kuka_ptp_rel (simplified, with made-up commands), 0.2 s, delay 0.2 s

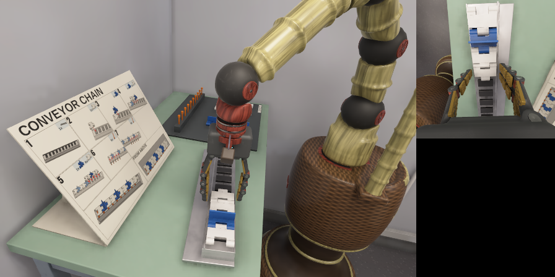R joints -52 13 26 86 -1 56 129, 396 462 67, 0 -2 -100, 97 24 0, 72. Torso joints 107. Camera 310 915 485, 24 -83 -51, -95 -32 6

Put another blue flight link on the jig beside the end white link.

PTP_REL {A1 0.01, A2 -0.06, A3 -0.15, A4 -0.09, A5 0.00, A6 0.30, A7 -0.01}
GRIP(75.9)
